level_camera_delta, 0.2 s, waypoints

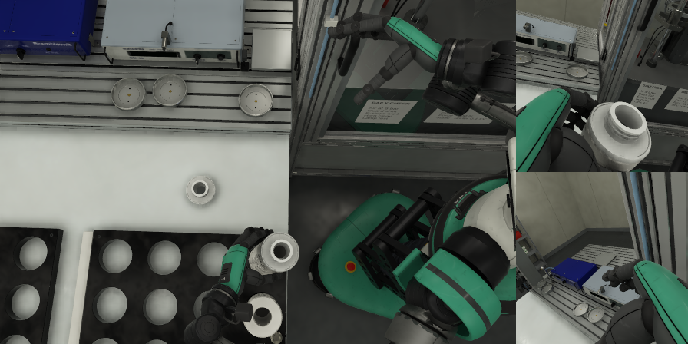R 143 608 335, -81 55 -20, -31 -11 94, 96, tips 15 -12 123, 21 106 124, 4 106 125, -13 107 122, -28 104 102. L 28 913 53, 75 63 20, 24 2 -97, 73, tips 15 -4 125, 21 -93 126, 3 -92 125, -13 -87 122, -27 -89 109. Camera 2061, 0 97 25, 100 0 0

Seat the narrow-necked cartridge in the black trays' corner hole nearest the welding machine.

R500500500500500500500 L498500500501500496485t502467496i500519500m501511499r499502500l500498500
